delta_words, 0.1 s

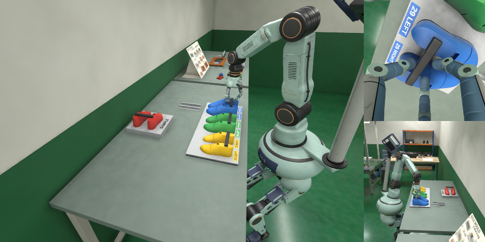R 296 499 1028, 0 100 0, -96 1 28, 31, tips 0 -25 146, 19 12 146, -20 12 146. Base. Camera 598, -1 54 84, 100 1 0

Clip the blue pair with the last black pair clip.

R right 8 up 30 away 2 open 9t500495500i506503500m494503500 B500500500
